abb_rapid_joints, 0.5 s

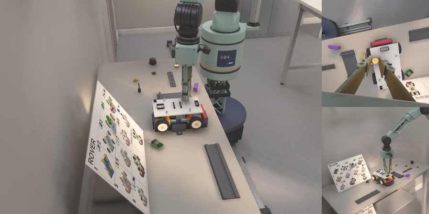R joints 26 44 86 0 51 -98, 813 -387 121, 0 0 -100, 95 -31 0, 30. Torso joints 104. Base. Camera 1847 -574 798, -81 6 -58, 9 100 -3
MoveAbsJ [26.3,43.5,85.6,0.0,50.8,-98.0], vmax, fine, tool0;
g_MoveTo 29.5;
Set_torso [103.6];
Set_base [0.0,0.0,0.0];

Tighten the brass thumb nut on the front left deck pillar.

MoveAbsJ [26.3,43.6,85.6,0.0,50.8,-144.5], vmax, fine, tool0;
